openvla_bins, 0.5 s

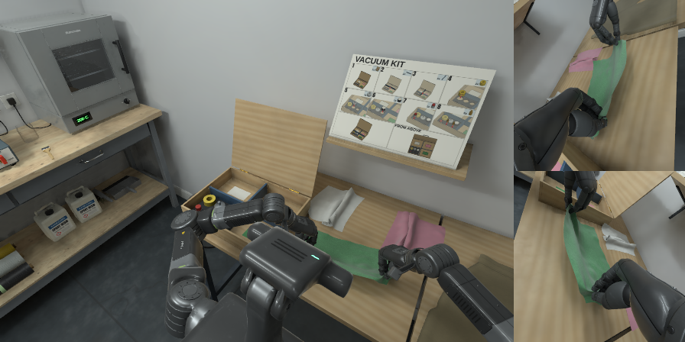R 403 321 885, 5 80 60, -33 -55 77, 0, tips 15 39 125, 22 52 126, 4 51 126, -12 47 121, -28 49 110. L 167 263 985, 5 80 60, -99 14 -10, 0, tips 17 -43 125, 21 -57 125, 5 -50 127, -13 -47 122, -27 -49 109. Base. Camera 903, -6 -80 -60

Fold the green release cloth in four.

126 98 102 129 140 137 0 128 128 128 128 128 128 128 128 128 128 128 128 128 128 128 134 88 114 128 128 128 0 128 128 128 128 128 128 128 128 128 128 128 128 128 128 128 128 128 128
